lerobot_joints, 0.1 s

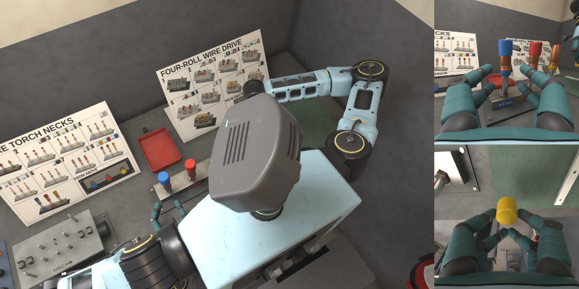R joints 78 61 -94 125 -90 87 -24, 321 -198 142, -25 1 -97, -3 -100 0, 28, tips 19 -21 131, 19 23 131, -19 8 129, -19 -4 129. L joints 29 56 -121 112 -101 -91 -141, 290 151 120, 90 -38 22, -39 -92 0, 42, tips 19 29 131, 19 -30 132, -19 -29 131, -19 29 131. Torso joints 778. Base. Camera -88 165 1079, 45 -23 -86, -49 -87 -2
{"right_j1.pos": 78.3, "right_j2.pos": 60.9, "right_j3.pos": -94.4, "right_j4.pos": 125.2, "right_j5.pos": -89.9, "right_j6.pos": 87.0, "right_j7.pos": -23.9, "right_grip.pos": 25, "right_thumb_x.pos": 19.0, "right_thumb_y.pos": -21.3, "right_thumb_z.pos": 130.6, "right_index_x.pos": 18.6, "right_index_y.pos": 23.4, "right_index_z.pos": 130.7, "right_middle_x.pos": -18.6, "right_middle_y.pos": 8.0, "right_middle_z.pos": 129.2, "right_ring_x.pos": -18.6, "right_ring_y.pos": -3.9, "right_ring_z.pos": 128.8, "left_j1.pos": 29.4, "left_j2.pos": 55.6, "left_j3.pos": -120.7, "left_j4.pos": 112.0, "left_j5.pos": -101.3, "left_j6.pos": -91.3, "left_j7.pos": -140.8, "left_grip.pos": 38, "left_thumb_x.pos": 18.6, "left_thumb_y.pos": 28.8, "left_thumb_z.pos": 131.1, "left_index_x.pos": 18.6, "left_index_y.pos": -29.6, "left_index_z.pos": 131.5, "left_middle_x.pos": -18.6, "left_middle_y.pos": -28.6, "left_middle_z.pos": 131.4, "left_ring_x.pos": -18.6, "left_ring_y.pos": 28.9, "left_ring_z.pos": 131.1, "t1.pos": 777.7, "forward.pos": 0.0, "left.pos": 0.0, "turn_left.pos": 0.0}

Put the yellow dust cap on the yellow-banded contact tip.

{"right_j1.pos": 84.4, "right_j2.pos": 59.9, "right_j3.pos": -88.4, "right_j4.pos": 127.0, "right_j5.pos": -80.3, "right_j6.pos": 94.4, "right_j7.pos": -20.6, "right_grip.pos": 12, "right_thumb_x.pos": 19.0, "right_thumb_y.pos": -11.8, "right_thumb_z.pos": 127.7, "right_index_x.pos": 18.6, "right_index_y.pos": 8.0, "right_index_z.pos": 125.6, "right_middle_x.pos": -18.6, "right_middle_y.pos": -2.3, "right_middle_z.pos": 124.4, "right_ring_x.pos": -18.6, "right_ring_y.pos": 6.4, "right_ring_z.pos": 123.9, "left_j1.pos": 29.4, "left_j2.pos": 55.7, "left_j3.pos": -120.7, "left_j4.pos": 112.1, "left_j5.pos": -101.3, "left_j6.pos": -91.2, "left_j7.pos": -140.8, "left_grip.pos": 38, "left_thumb_x.pos": 18.6, "left_thumb_y.pos": 28.8, "left_thumb_z.pos": 131.1, "left_index_x.pos": 18.6, "left_index_y.pos": -29.2, "left_index_z.pos": 131.5, "left_middle_x.pos": -18.6, "left_middle_y.pos": -28.4, "left_middle_z.pos": 131.1, "left_ring_x.pos": -18.6, "left_ring_y.pos": 29.2, "left_ring_z.pos": 131.1, "t1.pos": 777.6, "forward.pos": -0.1, "left.pos": 0.0, "turn_left.pos": 0.0}
